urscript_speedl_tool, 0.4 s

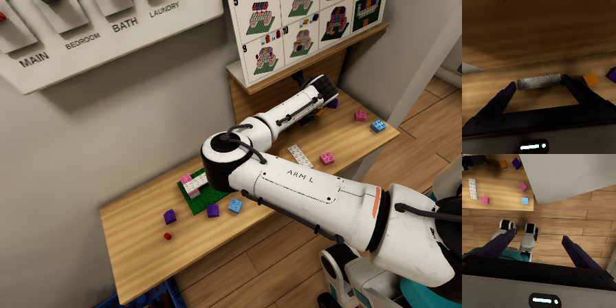R 520 370 463, 0 100 0, 92 0 39, 128. L 101 621 540, -23 88 42, 88 0 47, 126. Base. Camera 652, -11 82 57, 99 13 0

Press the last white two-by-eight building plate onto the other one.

speedl(in_tool([0.000, 0.000, 0.000, 0.00, 0.00, 0.00]), a=5) # right
rq_move(0) # right
speedl(in_tool([-0.004, -0.002, 0.022, 0.00, 0.00, 0.00]), a=5) # left
rq_move(83) # left
set_base([0.000, 0.000, 0.000])
